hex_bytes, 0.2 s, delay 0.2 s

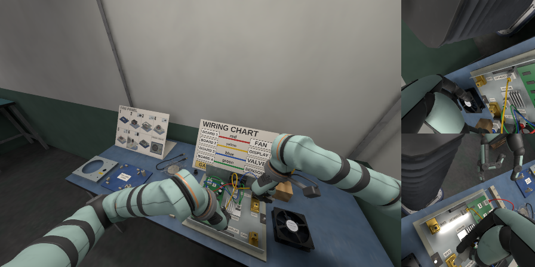R 209 416 228, 45 89 -4, -89 45 9, 0, tips -4 40 99, 16 31 99, 5 38 53. L 62 405 207, 36 58 73, -48 -56 68, 34, tips 13 -7 104, 13 -71 106, 5 -36 62. Base. Camera 643, 0 57 82, 100 0 0

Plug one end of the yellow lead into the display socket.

8246E579D800800800FFF800800800800800800800800800800800800800800800931800800800800800800800800800800800800
